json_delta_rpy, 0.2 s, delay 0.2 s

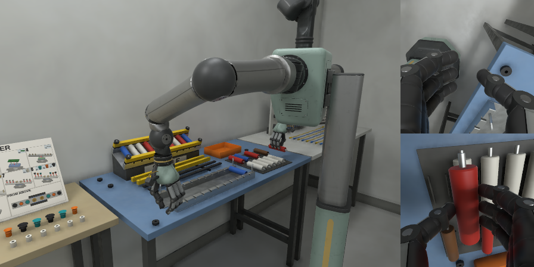R 236 -526 104, 6 16 -98, 34 92 17, 27, tips 0 -23 145, 23 21 147, 0 21 146, -23 21 146. L 365 471 131, -6 0 -100, 100 0 -6, 24, tips 0 22 145, 23 -20 147, 0 -20 147, -23 -20 147. Base. Camera -136 1150 579, 47 -85 -23, -87 -49 0

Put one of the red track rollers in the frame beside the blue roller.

{"right": {"position": {"x": 16.6, "y": 45.2, "z": 0.4}, "rotation": {"roll": -2.4, "pitch": 1.0, "yaw": 0.4}, "grip": 0.09}}
